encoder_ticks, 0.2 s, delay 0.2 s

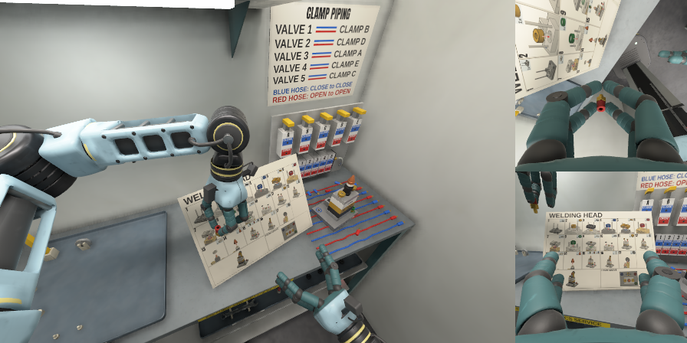R joints -38 37 -22 134 8 10 94, 357 -65 1011, 77 64 7, 64 -77 0, 112, tips 19 -66 131, 19 66 131, -19 66 131, -19 -66 131. L joints 107 39 -91 113 -68 102 -46, 372 129 1125, -14 11 -98, -51 -86 -2, 1, tips 19 10 129, 19 -7 128, -19 -12 130, -19 13 130. Torso joints 762. Base. Camera 137 13 1474, 77 12 -62, 16 -99 0
1616,2464,1797,3569,2139,2160,3116,112,19,-66,131,19,66,131,-19,66,131,-19,-66,131,3263,2496,1009,3331,1271,3206,1522,1,19,10,129,19,-7,128,-19,-12,130,-19,13,130,762,0,0,2048

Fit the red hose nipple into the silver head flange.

1616,2465,1797,3568,2139,2161,3116,112,19,-66,131,19,66,131,-19,66,131,-19,-66,131,3261,2473,1011,3311,1270,3203,1525,0,19,10,129,19,-7,128,-19,-6,128,-19,6,128,762,0,0,2048
